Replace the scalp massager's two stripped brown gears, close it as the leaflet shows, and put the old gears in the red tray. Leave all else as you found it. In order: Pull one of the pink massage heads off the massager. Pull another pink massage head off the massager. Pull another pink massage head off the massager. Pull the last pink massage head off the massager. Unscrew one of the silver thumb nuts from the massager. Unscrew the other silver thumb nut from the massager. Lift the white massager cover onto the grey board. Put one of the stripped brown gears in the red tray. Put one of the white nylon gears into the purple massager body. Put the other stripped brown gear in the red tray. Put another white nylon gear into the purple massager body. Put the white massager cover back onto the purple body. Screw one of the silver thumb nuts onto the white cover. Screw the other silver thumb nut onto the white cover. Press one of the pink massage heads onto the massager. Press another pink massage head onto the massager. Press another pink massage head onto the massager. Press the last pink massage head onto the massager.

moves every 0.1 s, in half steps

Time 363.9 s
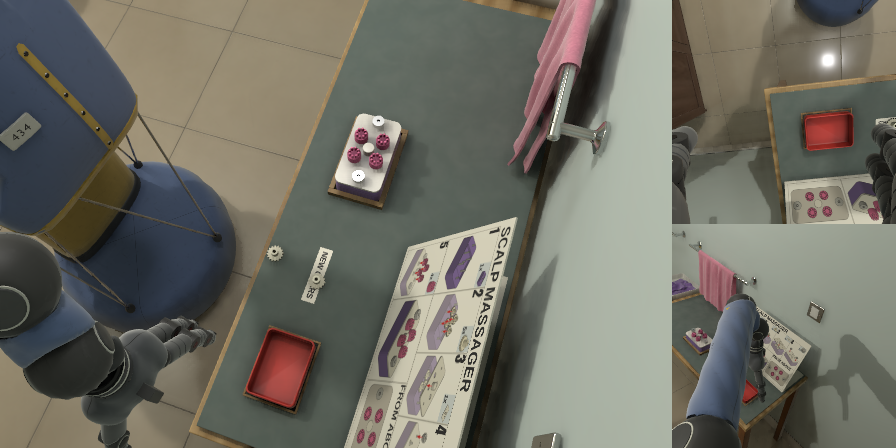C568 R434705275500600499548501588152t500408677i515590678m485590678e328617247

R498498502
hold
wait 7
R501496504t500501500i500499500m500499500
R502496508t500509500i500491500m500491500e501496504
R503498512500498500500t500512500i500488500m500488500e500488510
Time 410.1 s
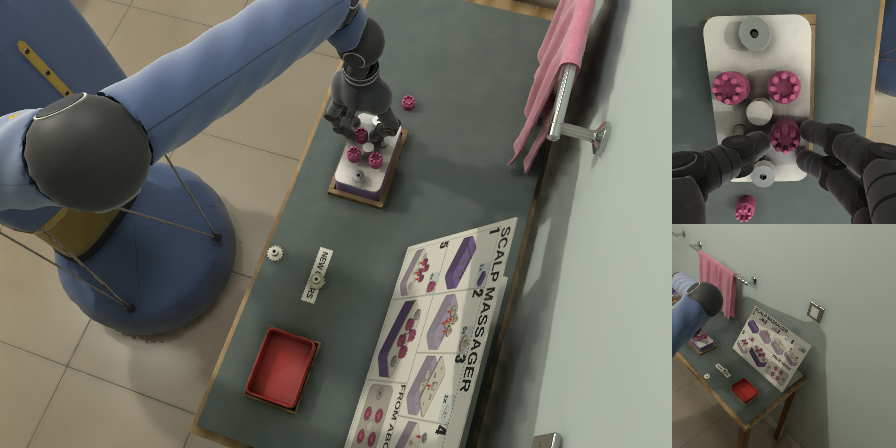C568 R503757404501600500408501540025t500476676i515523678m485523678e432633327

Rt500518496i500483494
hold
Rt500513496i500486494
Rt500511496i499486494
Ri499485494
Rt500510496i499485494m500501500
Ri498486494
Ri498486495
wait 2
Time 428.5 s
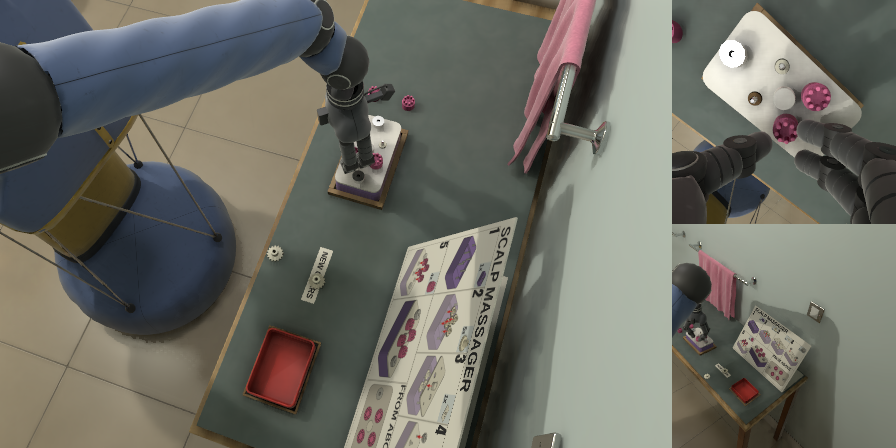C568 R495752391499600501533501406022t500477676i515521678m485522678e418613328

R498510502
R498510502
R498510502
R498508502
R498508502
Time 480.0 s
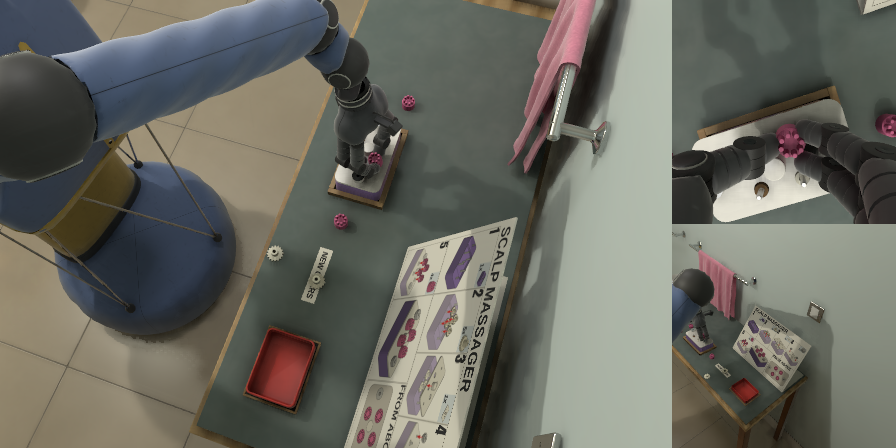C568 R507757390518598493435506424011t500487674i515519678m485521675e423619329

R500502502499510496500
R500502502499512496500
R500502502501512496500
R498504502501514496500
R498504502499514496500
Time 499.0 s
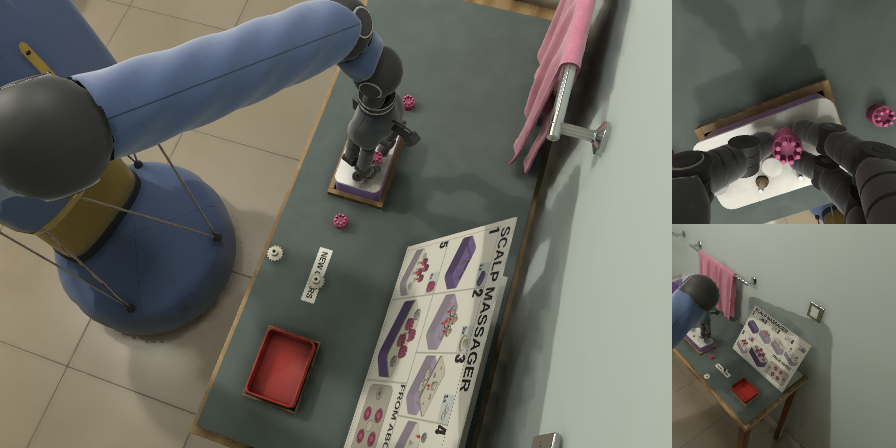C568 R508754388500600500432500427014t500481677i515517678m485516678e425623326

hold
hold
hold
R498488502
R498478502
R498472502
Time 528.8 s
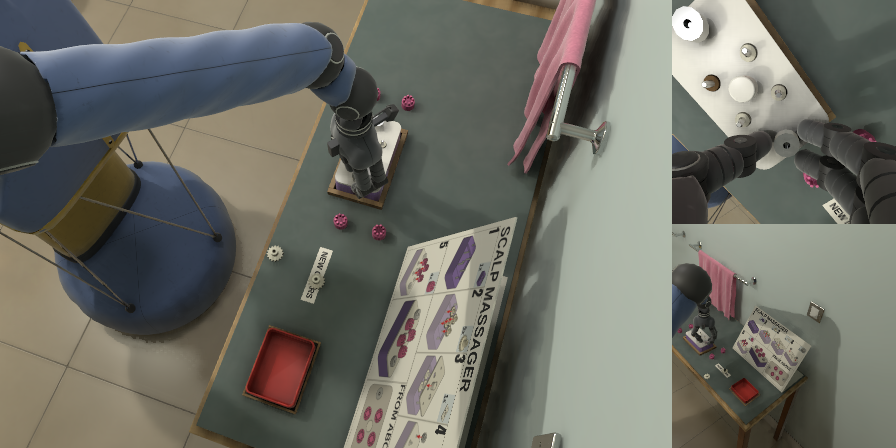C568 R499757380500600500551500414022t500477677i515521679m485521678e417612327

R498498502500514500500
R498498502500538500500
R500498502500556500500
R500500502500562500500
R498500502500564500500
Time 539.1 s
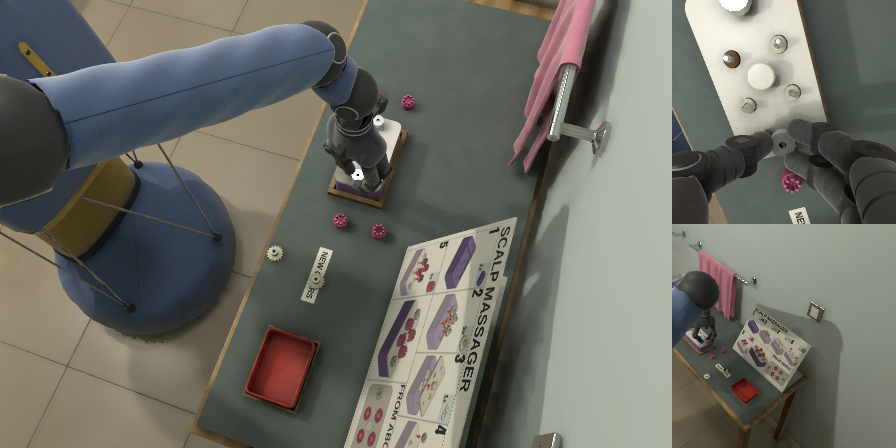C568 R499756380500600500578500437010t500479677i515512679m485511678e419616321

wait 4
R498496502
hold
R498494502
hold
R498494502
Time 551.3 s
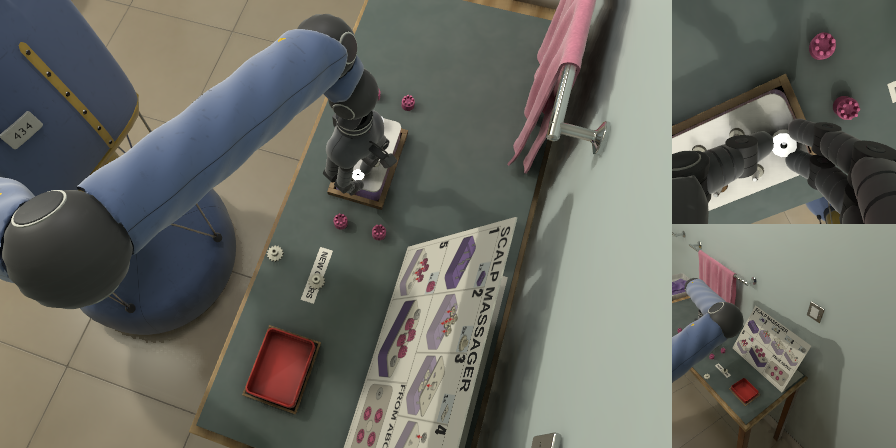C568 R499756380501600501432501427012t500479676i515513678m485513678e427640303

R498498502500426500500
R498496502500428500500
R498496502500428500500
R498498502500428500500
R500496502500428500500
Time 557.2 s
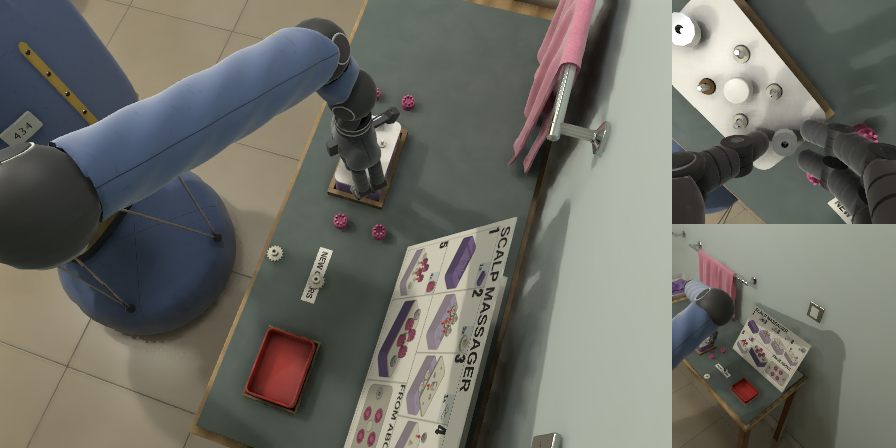C568 R499757380500600501542501409028t500474677i515525678m485524678e423628310

R500498502500572500500
R501498504500592500500
R498500502498600500500
R498500502498602500500
R499498504500602500500e516536488
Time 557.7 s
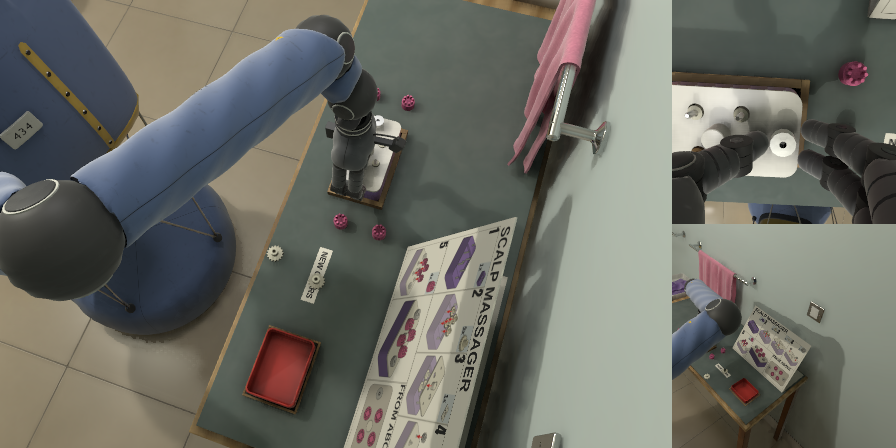C568 R499757380501600500459500409028t500474677i515525678m485524678e426637305

R500498502500602500500
R500498502500602500500
R498500502500602500500
R498498502498602500500
R499498504498602502500e513532495
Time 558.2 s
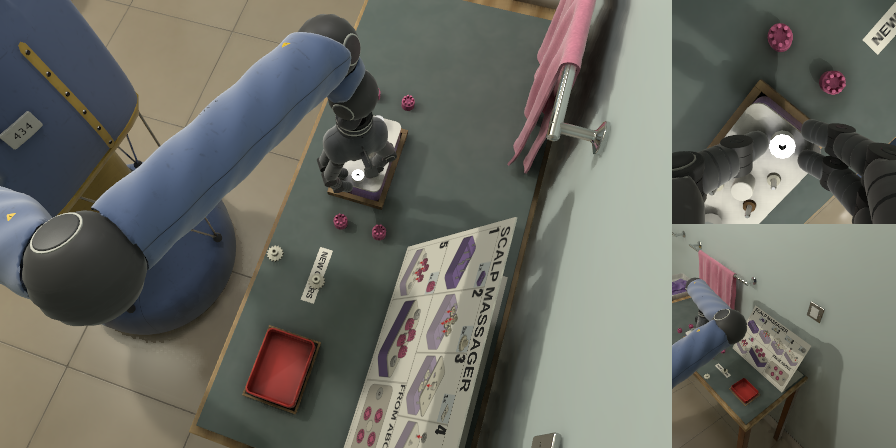C568 R499757380501600500402500480028t500474677i515525678m485524678e429646301

R501498504498602500500
R500500502500602500500
R498500502500600500500
R498498502500596500500e504514499
R499498504498592500500e498488509
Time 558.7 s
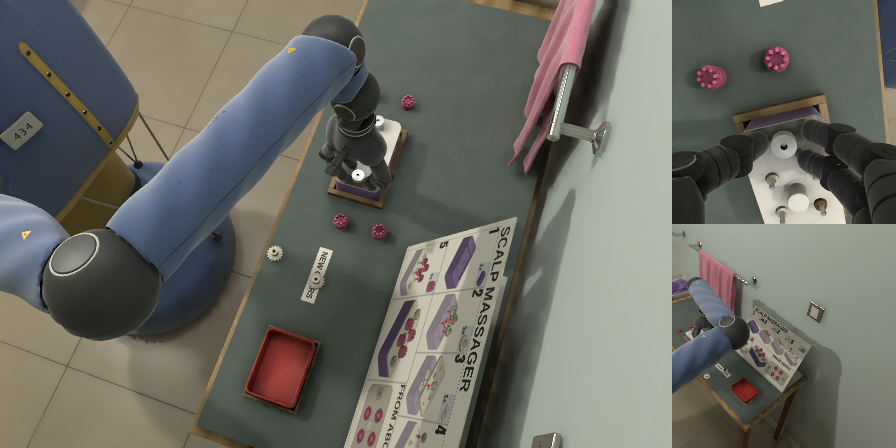C568 R500757380500600500419500559028t500474677i515525678m485524678e431653298

R498498502498592500500
R498498502500596500500e507520492
R500500502500594500500e501508496
R500498502500592500500e497492503
R498496502500590500500
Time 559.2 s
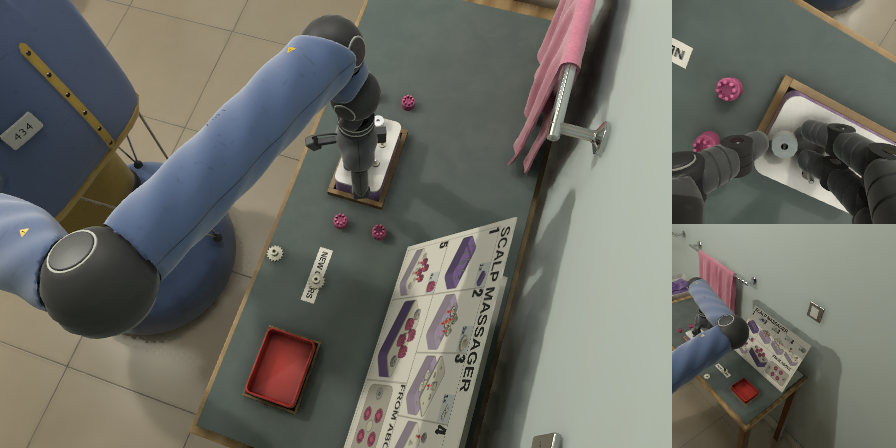C568 R500757380500600500500500600028t500474677i515525678m485524678e431652299

R498496502500590500500e505518493
R498500502500590500500e500496500
R498500502500592500500e498492500
R498496502500596500500
R500498502500596500500e505522493
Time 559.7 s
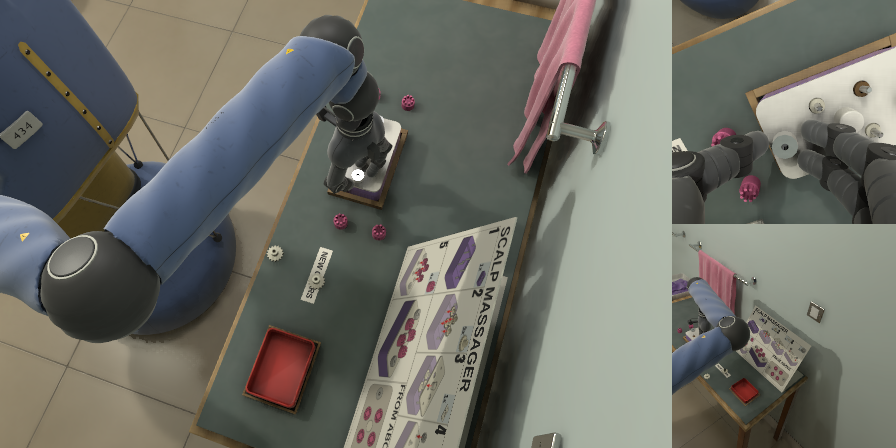C568 R500756380500600500575500566028t500474677i515525678m485524678e431654298

R500498502500592500500e498494500
R498498502500582500500e495478507
R498496502500568500500e490466510
R498498502500548500500e490470512
R498498502500524500500
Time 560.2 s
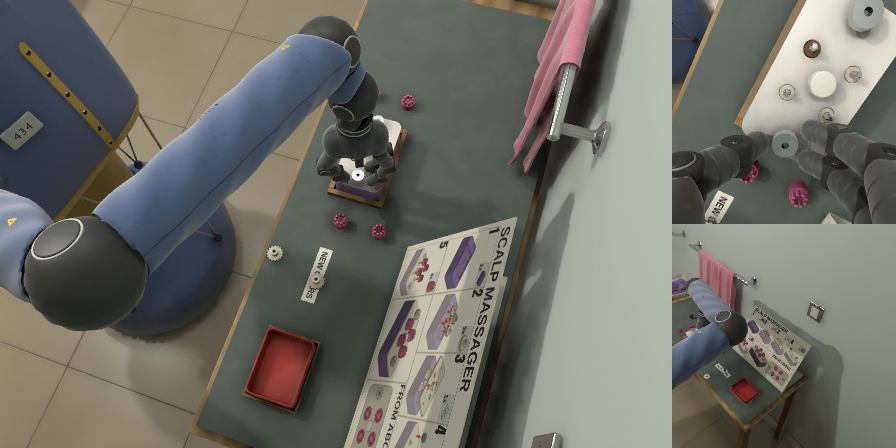C568 R499756380500600500599500511028t500474677i515525678m485524678e429648300

hold
hold
hold
R500498502t500505500i500494500m500495500e499490504
Re495482507
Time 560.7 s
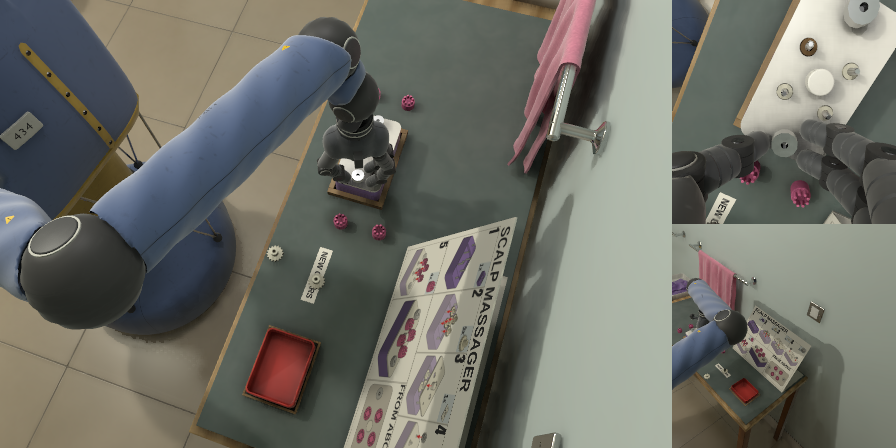C568 R500757379500600500599500510023t500477677i515522678m485522678e429646300

Rt500505500i500494500m500495500
R498498500t500500499i500494500m500495500
R500498500t500499500i500494500m500495500
Ri500494500m500495500
Ri500500499m500494500
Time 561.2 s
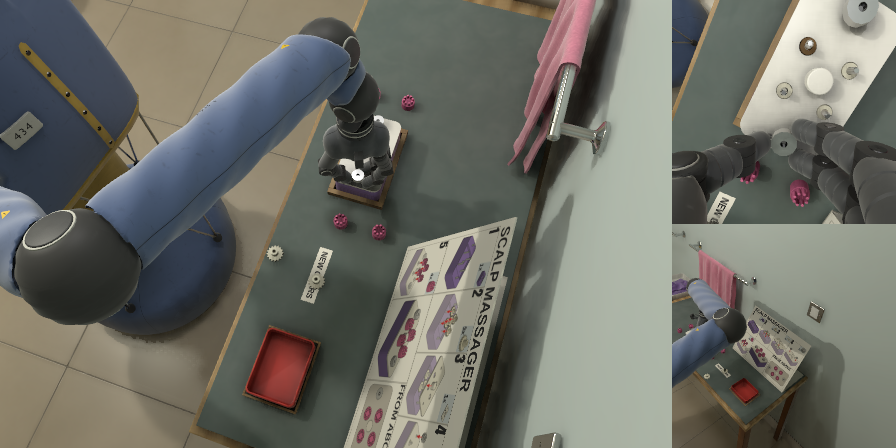C568 R500757379500600501599500510016t500476677i515516679m485515678e428645300

Rm500495500
Rm500494500
Rt500504499i500495499m500498499
Rt500506498i500493499m500497498
Rt500505498i500494499m500498498
Rm500497498
Rt500505498i500494498
R498498502500496500500t500506498m500496498e501496504
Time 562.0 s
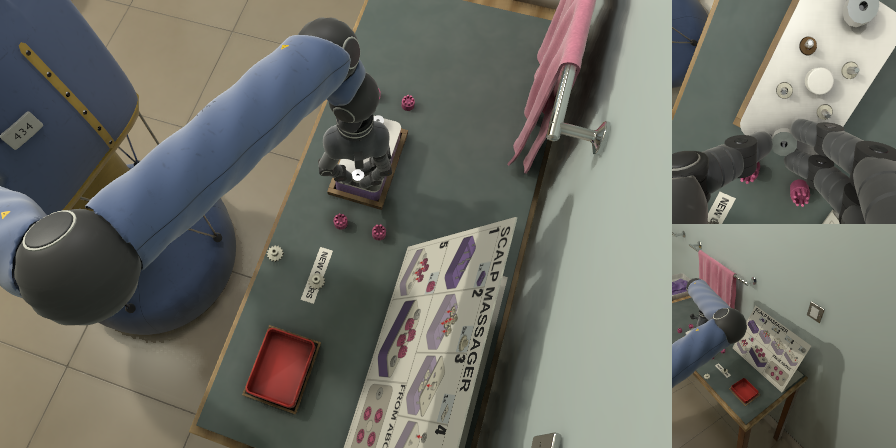C568 R500757379500600501599500510013t500478676i515515678m485511678e428645300

R498498502500478500500i500493498e494478511
R499498504500454500500m500497499
R498496502500428500500t500506498m500497499e494472518
R498496502500408500500i500493497
R498498502500400500500t500507498i500492497m500496499e493466522
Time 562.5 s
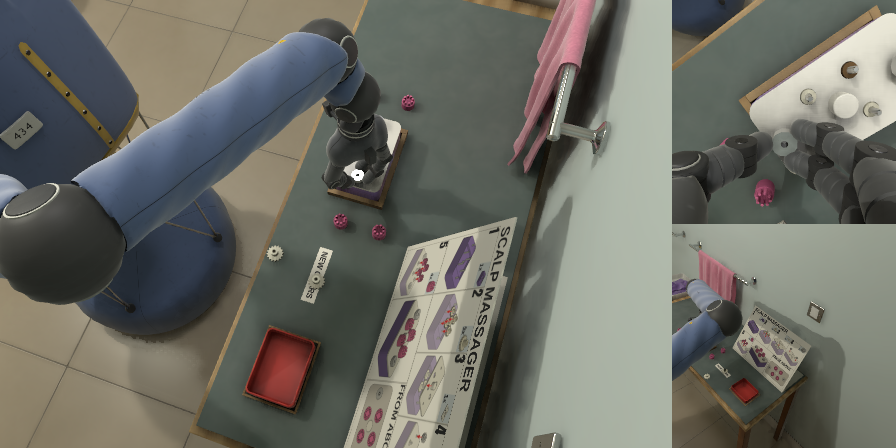C568 R500757379499600500577500563012t500479676i515515678m485511678e426637304

R498498502500398500500t500508497i500491496m500495498
R498496502500398500500e490466527
R498498502500398500500
R497496503500396500500i500490497e489464533
R497496503500394500500
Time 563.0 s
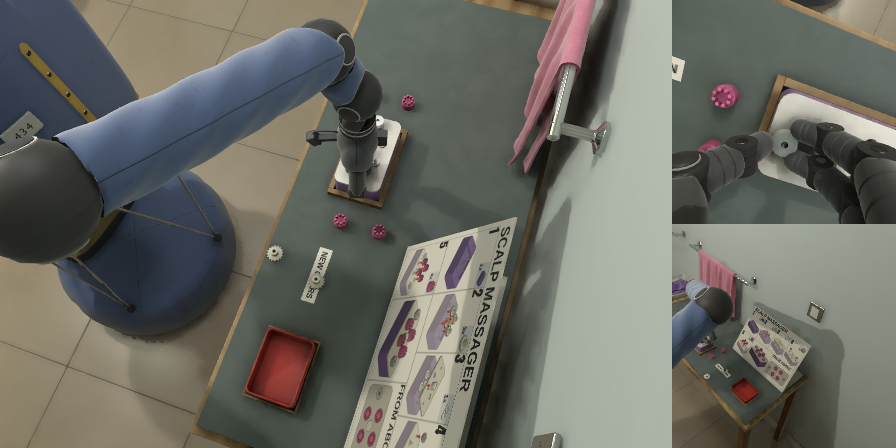C568 R500757380499600500494500600012t500479676i515515678m485511677e423628312

R498498500500394498500e490462537
R498498500500392500500
R498498500500392500500e488464539
R498498500500392500500
R498498500500394498500e487464542
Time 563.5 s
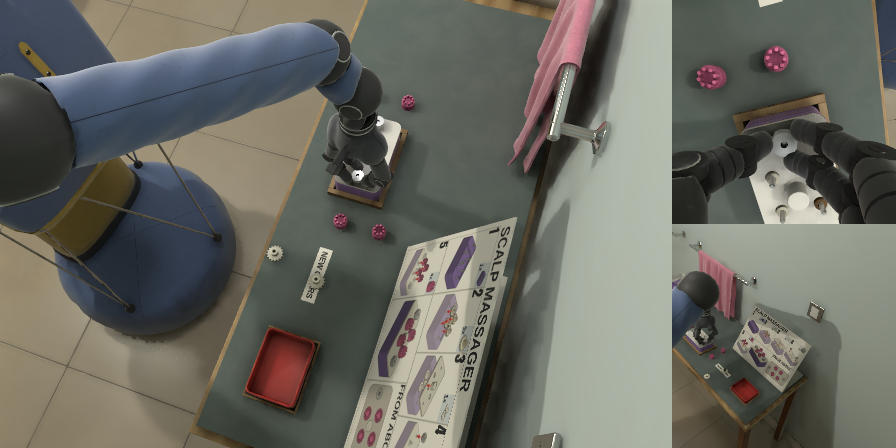C568 R500757380499600500414500551012t500479676i515515678m485511677e420617322

R498498498500394498500
R498496498500394500500e486468546
R500498498500392500500m500497499
R500498498500392500500e486472548
R500498498500392498500
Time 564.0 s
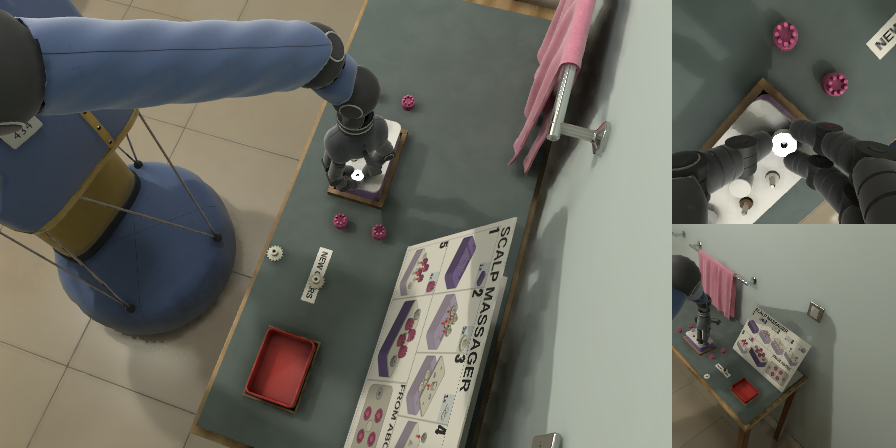C568 R499757380500600499406500465012t500479676i515514678m485511677e415608335

R500498500500394498500e486474550
R502498500502394500500
R502498500502392500500e487480554
R502498500500392500500
R500496500500398498500e493492534
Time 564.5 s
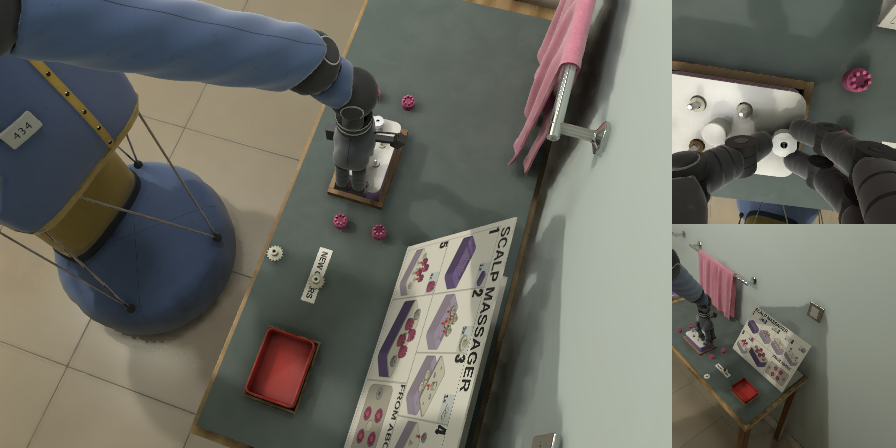C568 R499757380500600500485500401012t500479676i515514678m485511677e411601349

R502498502502408500500e503502495
R502498500502414500500i500490496e505506487
R500498500500414500500e504504491
R500498502500414498500e502504500
R500498502500424500500e506506489
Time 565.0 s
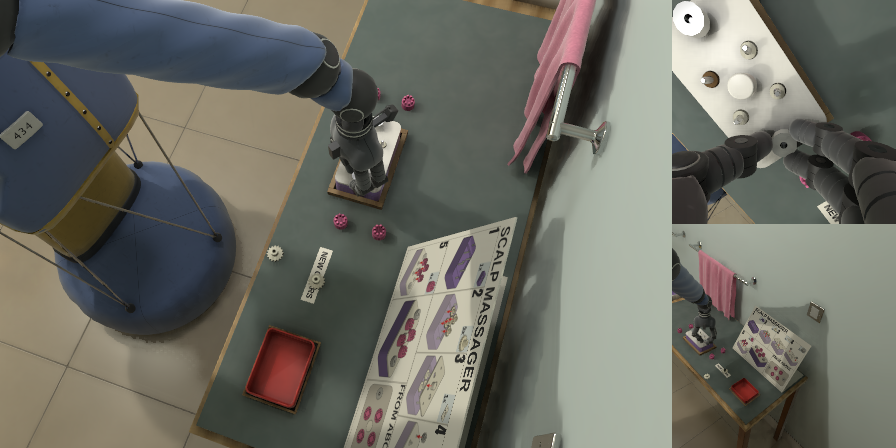C568 R499757379500600501560500420012t500478676i515514678m485511677e411601349

R500498502500438500500e510512473
R500498502500460500500e510512473
hold
hold
R499498504500500500500t500506498i500492497m500499500
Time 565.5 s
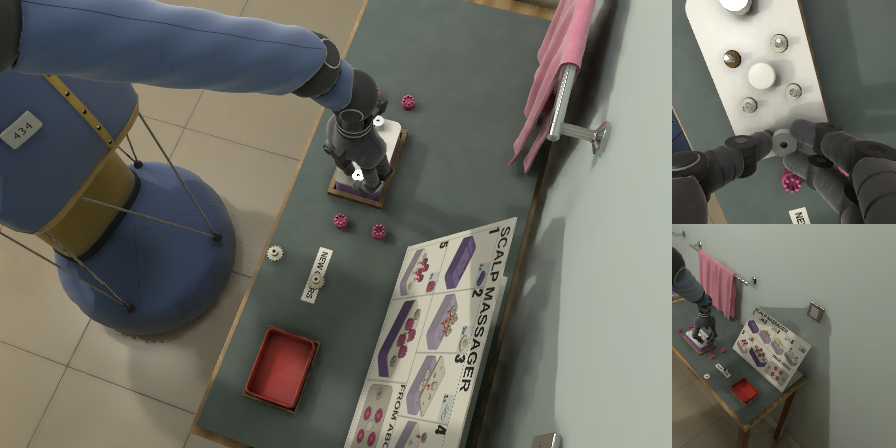C568 R499757379500600501578500437012t500478676i515514678m485511677e411602345

Ri500493497
Rt500507498i500492497m500498500
Ri500491496m500497499
Rt500508498i500490496
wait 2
Rt500505498i500494497m500498499
Rt500501500i500498500m500499500
Rt500499500i500501500m500501500
Rt500497500i500502500m500503500
Rt500496500i500503500m500504500
Rt500495500i500507500m500508500
Ri500509500m500514500
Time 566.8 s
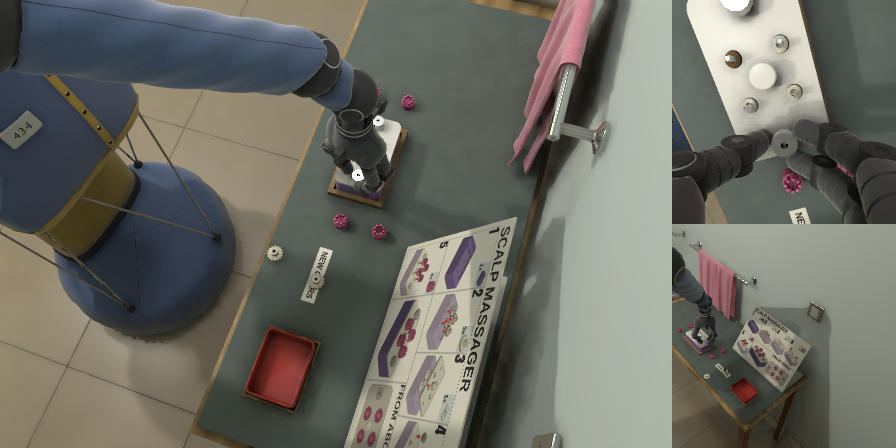C568 R499757380500600501578501437021t500474677i515519678m485515678e411602345

Rt500500499i500506500m500514500
Rt500502500m500506500
hold
Rm500498500
hold
hold
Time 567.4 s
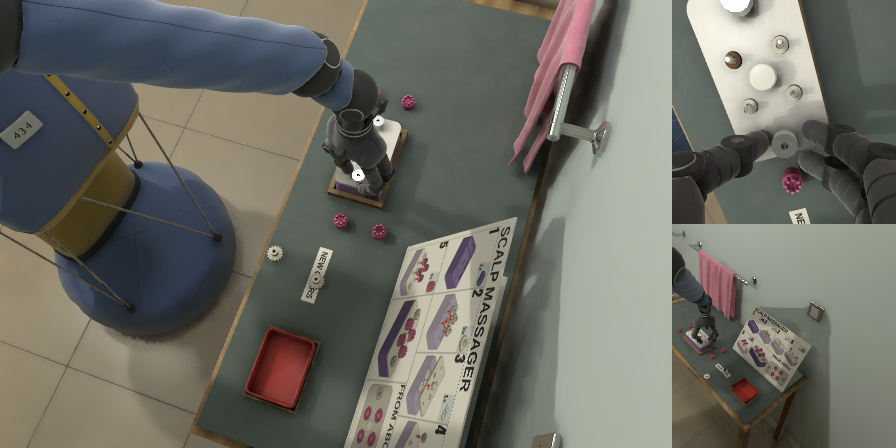C568 R499757380500600501578501437028t500474677i515525678m485525678e411602345

R498498500500522500500e514520462
R498498502500548500500e524538421
R500498500500574500500e528548412
R500498500498594500500
R498498502498604500500
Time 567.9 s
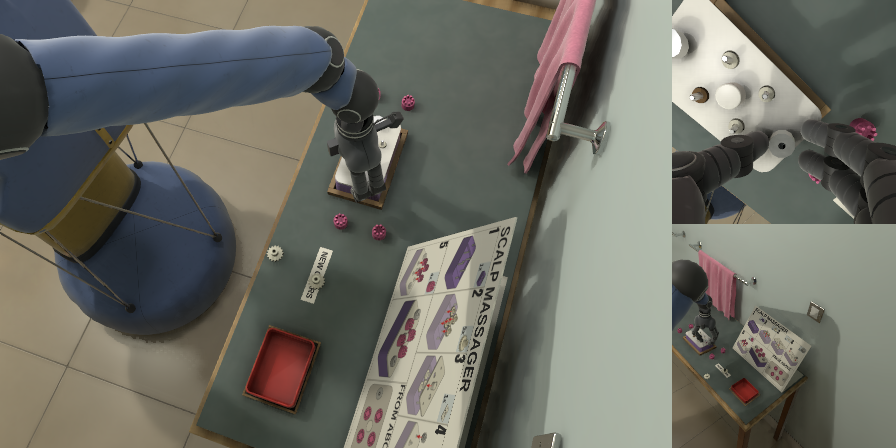C568 R500757379500600501529501404028t500474677i515525678m485525678e416610330

R497498505498606500500
R499498504500608500500
R500498502500606500500
R498500502498606500500e520538469
R498498502498606500500
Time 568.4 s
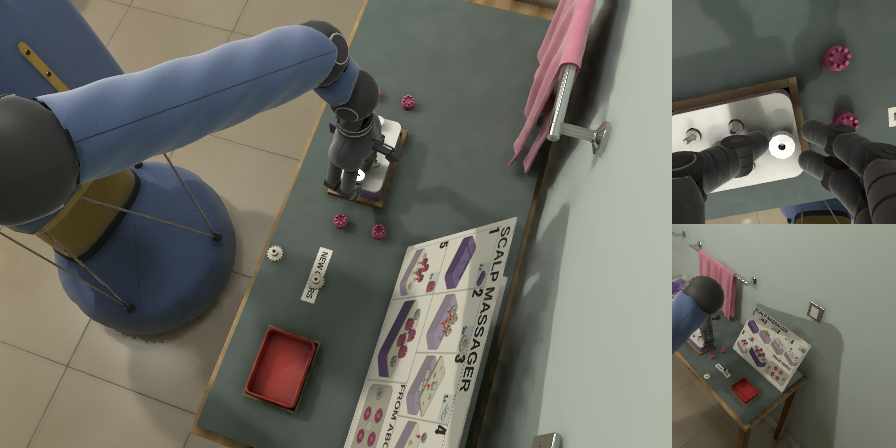C568 R499757380501600500436501423028t500474677i515525678m485525678e420619318

R499498504498606500500
R498500502500608500500e518542471
R498500502500608500500
R498498502500604500500
R498498502498598500500
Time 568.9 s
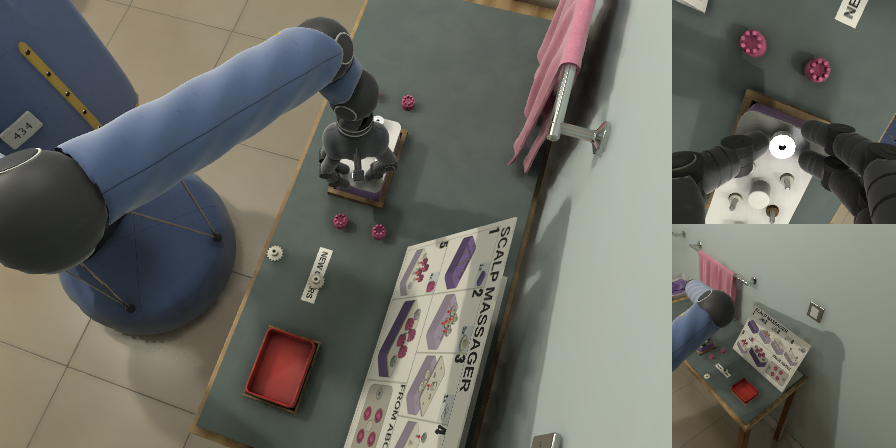C568 R500757380501600500400501509028t500474677i515525678m485525678e424630310

R500498502498590500500e513530487
R501498504500590500500e509518494
R499498504500594500500
R498498502500598500500e513536483
R500500502500602502500
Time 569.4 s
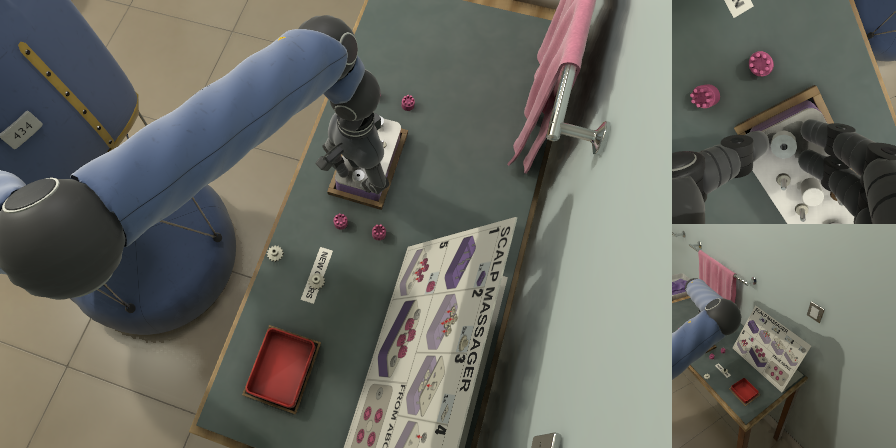C568 R500756380500600500443500582028t500474677i515525678m485525678e426637305

R498500502500602502500e513540483
R498498502500600500500
R498498502498600500500
R498498502498602500500e512536487
R500500502500602500500
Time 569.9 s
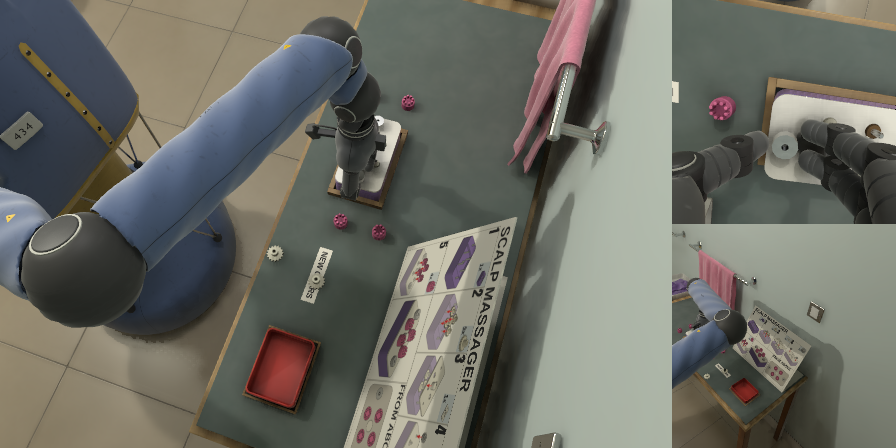C568 R500757379500600500523500597028t500474677i515525678m485525678e429647300

R498498502500602500500
R498498502500600500500e510532490
R499498504500600500500
R499498504500596500500e509526494
R500500502500582500500e502502502
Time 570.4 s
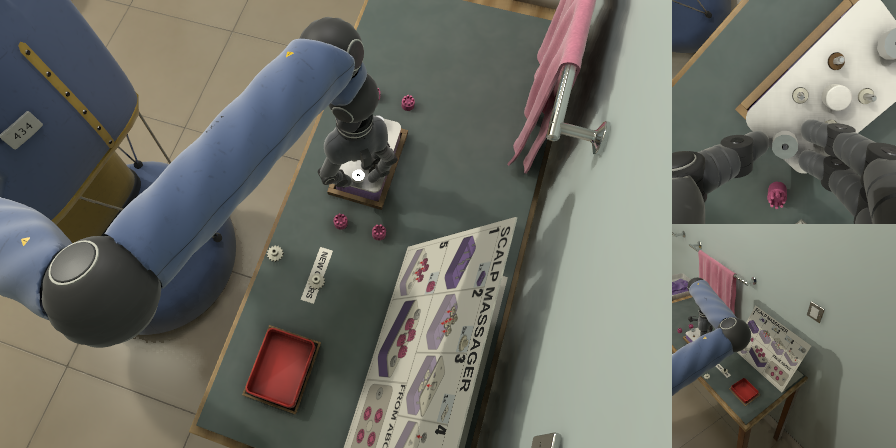C568 R500757379500600501594500533028t500474677i515525678m485525678e431654297

R500498502500564500500e492470512
R498498502500538500500e492472512
Rt500499500
R498498500500502500500
hold
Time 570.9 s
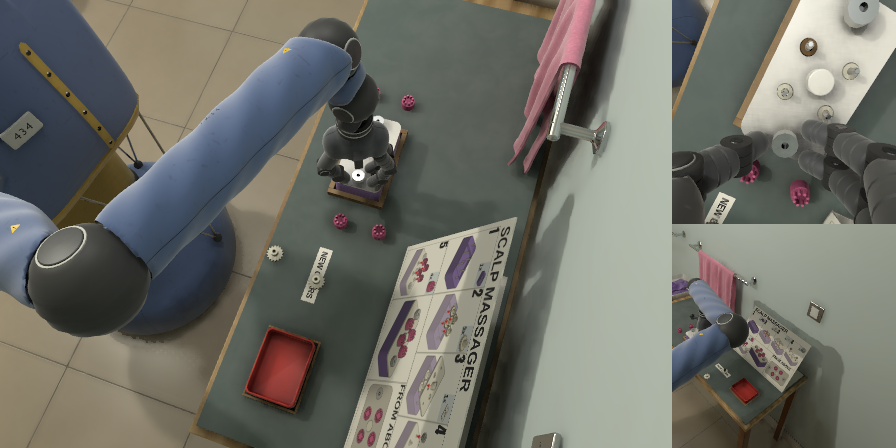C568 R499757379500600501599500510028t500474677i515525678m485525678e429650298

hold
R501498504e501494506
Re498486509
R500498502
hold
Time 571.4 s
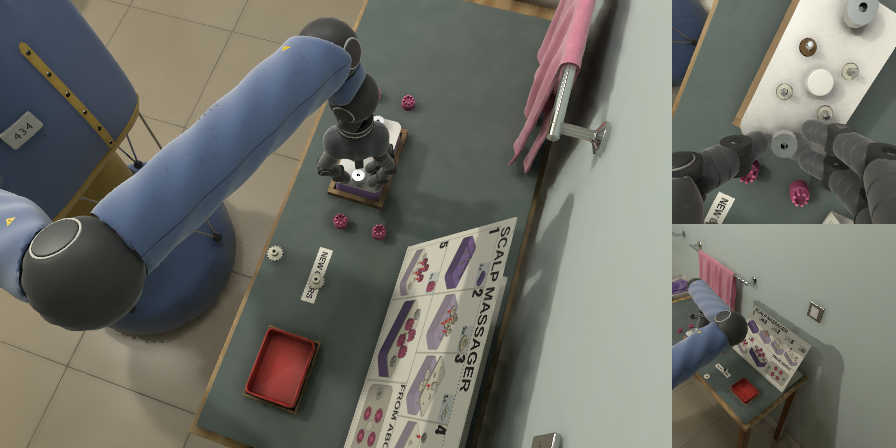C568 R500757379500600501599500510029t500474677i515525678m485525678e429647299

hold
hold
Rt500503500i500497500m500498501
Rt500505500i500494500m500496501
Rt500505500m500495500
Rt500505500i500494500m500494500
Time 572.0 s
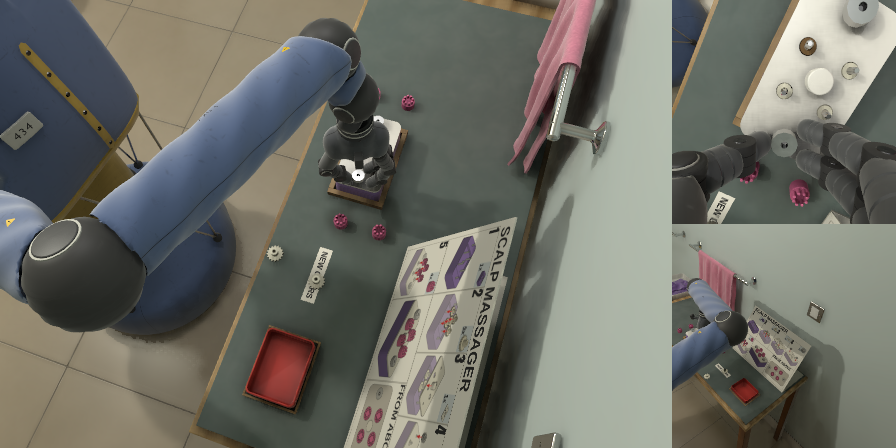C568 R500757379500600501599500511021t500477677i515520679m485522679e429647299

Rt500499500i500494500m500494500
Rt500499500i500494500m500494500
Ri500499500m500494500
R498498502500482500500i500500499m500494499e495472515
R498498502500460500500m500494500e489452525
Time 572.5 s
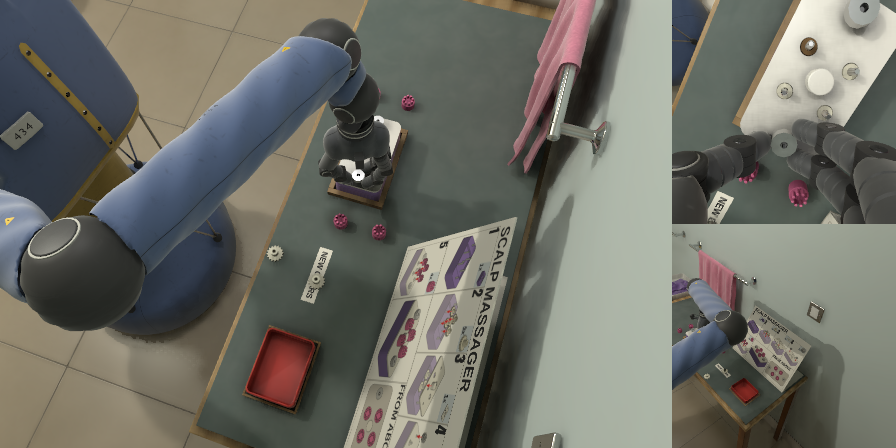C568 R500757379500600501599500515016t500477677i515516679m485513678e428645300

R499498504500434500500t500502499i500496499m500499499
R498498502500412500500t500506498i500493498m500497498e492466520
R500498500500406500500t500509497i500492497m500496497
R498496502500410500500t500509497i500493497m500494497
R498496502500410500500i500492497m500495498
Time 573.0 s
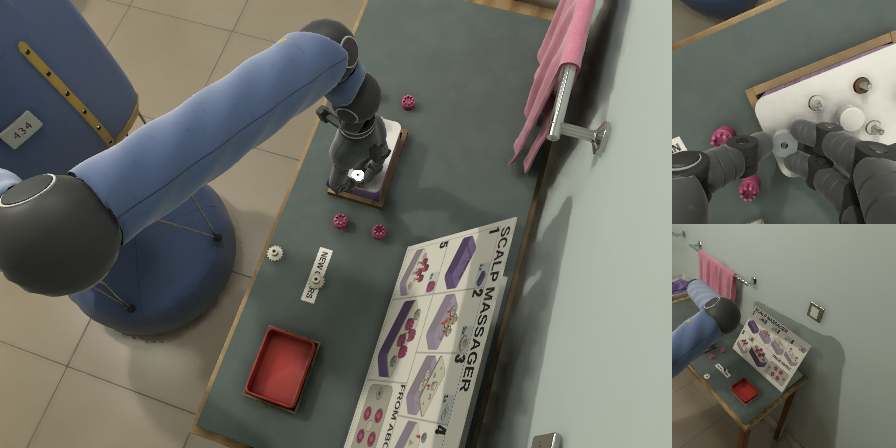C568 R500757379499600500563500578011t500480676i515514678m485510677e426635306

R498496502500406500500
R498496502500402500500
R498496502500400500500t500507498
R500496502500398500500
R498496500500396500500e487464534
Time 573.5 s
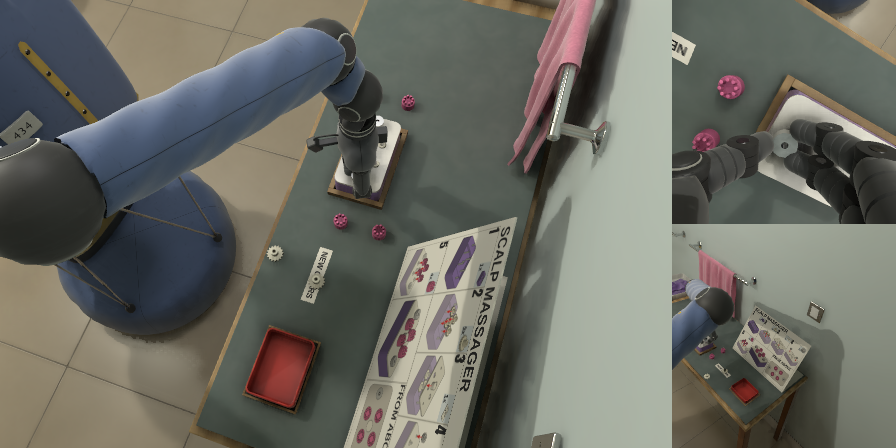C568 R500757380499600500479500598010t500480676i515514678m485511677e423627312

R498496500500394498500
R498496500500392498500e486462538
R498496500500392500500
R500496500500394500500e487464542
R500496500500394500500
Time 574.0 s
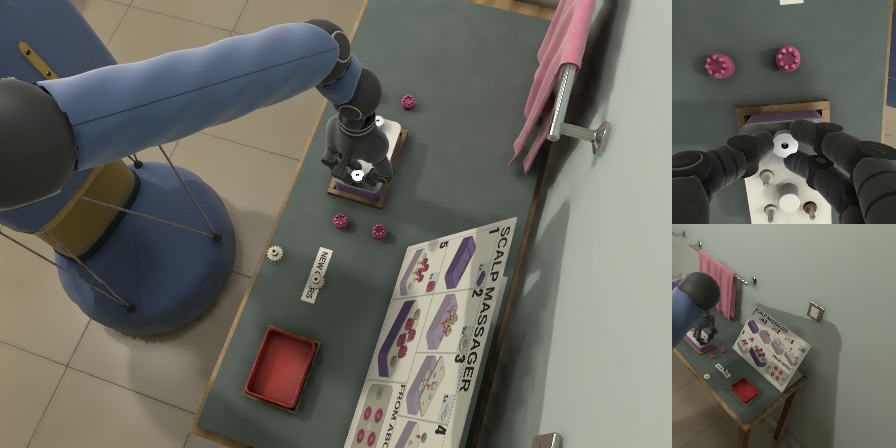C568 R500757380500600500407500537010t500480676i515514678m485511677e419617323

R500496498500394500500
R498496498500394500500e486468546
R500496498500392498500
R500496498500392498500
R500496498500394500500e486474548
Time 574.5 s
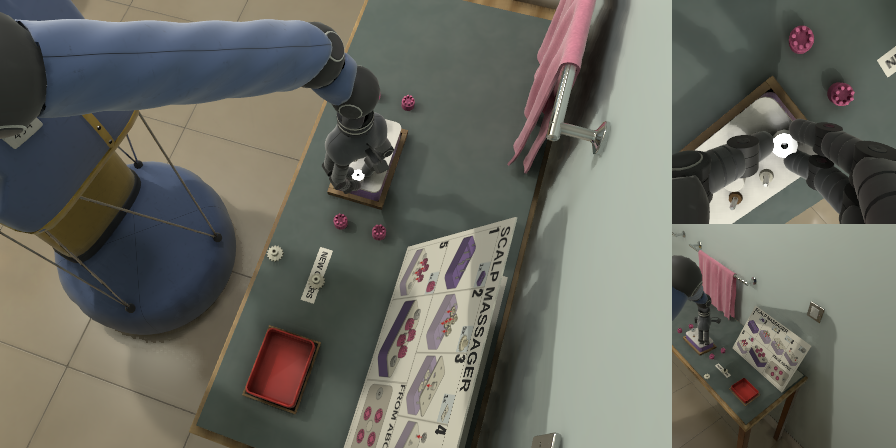C568 R500756380500600499418500442010t500480676i515514678m485511677e415608335

R500496498500394500500
R500496500502392500500e487476552
R500496500502394500500
R500496500500402500500
R500496500500410498500e495494524
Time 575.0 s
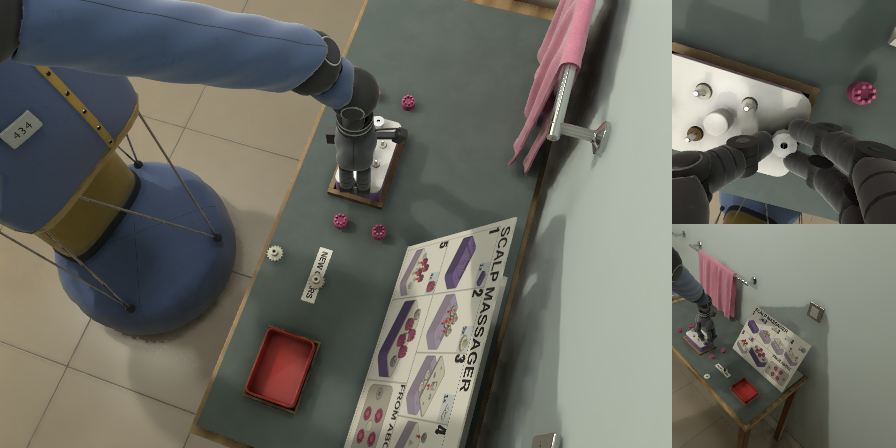C568 R499756380500600500491500400010t500479677i515513678m485511677e411601349

R500496500500416498500e501504494
R500496500500416500500
R500496500500416500500e503502503
R500496502500428500500e506506489
R500498502500444500500e510512471
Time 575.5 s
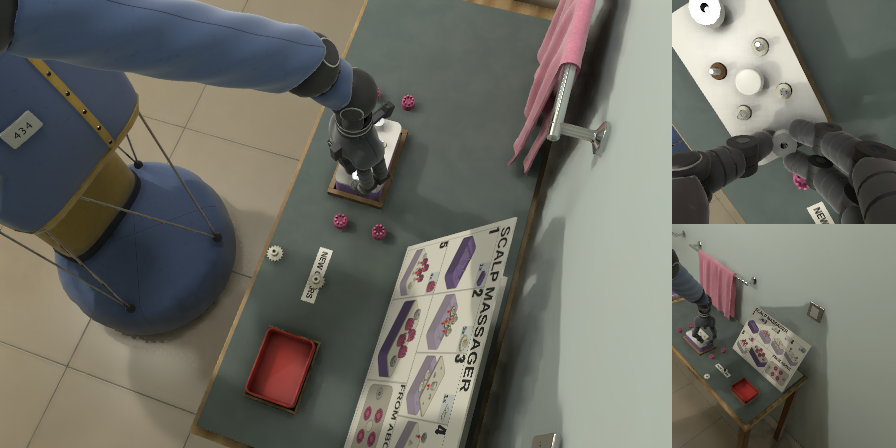C568 R499756379500600500568500426010t500479677i515513678m485510677e411601349

R500496500500468500500e510512471
R500492502500488500500t500508497i500494498m500496499e509510474
hold
hold
hold
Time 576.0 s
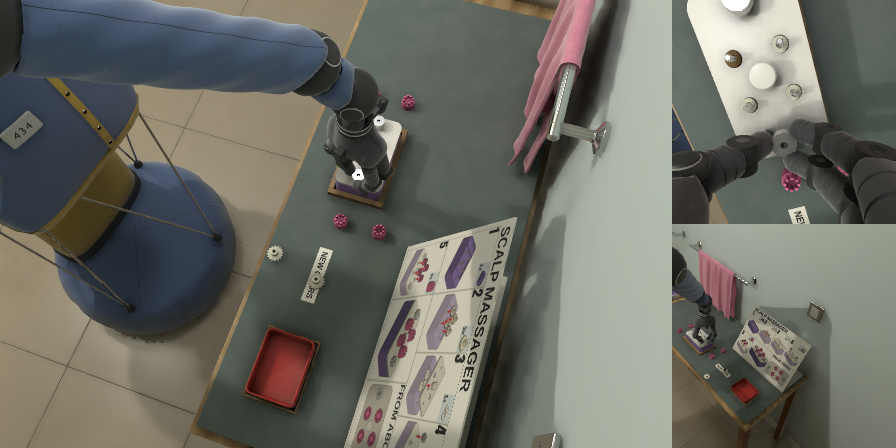C568 R499756379500600500578500437011t500479677i515513678m485511678e412602344

hold
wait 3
Rt500504498i500497499m500498499
Rt500499500i500499500m500499500
Rt500499500i500502500m500502500
Rt500498500i500503500m500503500
